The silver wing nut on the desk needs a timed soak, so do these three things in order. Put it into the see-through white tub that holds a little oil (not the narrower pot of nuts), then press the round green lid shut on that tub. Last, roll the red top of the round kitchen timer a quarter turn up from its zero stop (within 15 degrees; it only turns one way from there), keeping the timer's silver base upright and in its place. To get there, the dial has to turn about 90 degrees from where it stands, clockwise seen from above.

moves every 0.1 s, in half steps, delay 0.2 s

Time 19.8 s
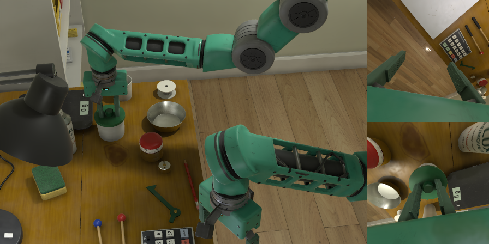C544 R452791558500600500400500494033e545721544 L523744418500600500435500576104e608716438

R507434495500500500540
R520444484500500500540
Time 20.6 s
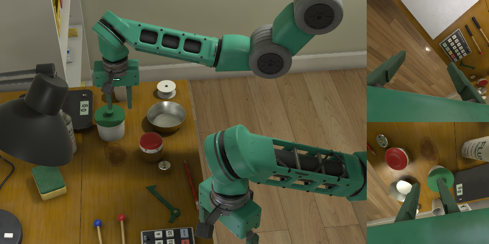C544 R462778549499600500400499494045e557723541 L523744418500600500435500576104e608716438

R558528455
R543520467
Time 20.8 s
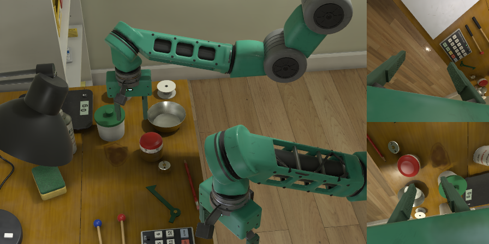C544 R470782544500600500400500494063e565725539 L523744418500600500435500576104e608716438

R530514478
R515508488500500500500
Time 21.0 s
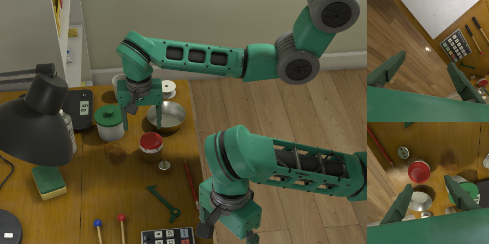C544 R477785539500600500400500494078e571726539 L523744418500600500435500576104e608716438

hold
hold
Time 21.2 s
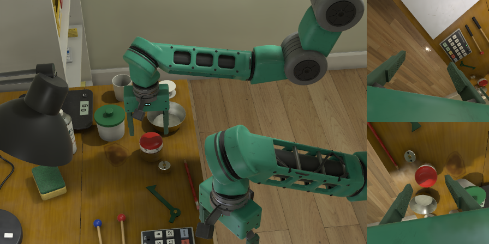C544 R480786536500600500400500494078e575726539 L523744418500600500435500576104e608716438

hold
hold
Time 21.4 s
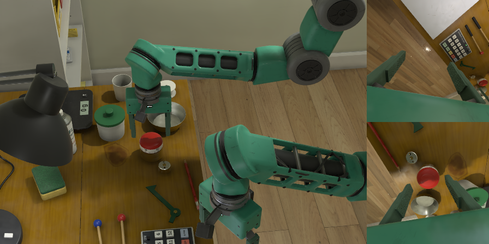C544 R481787536500600500400500494078e576726539 L523744418500600500435500576104e608716438

hold
hold
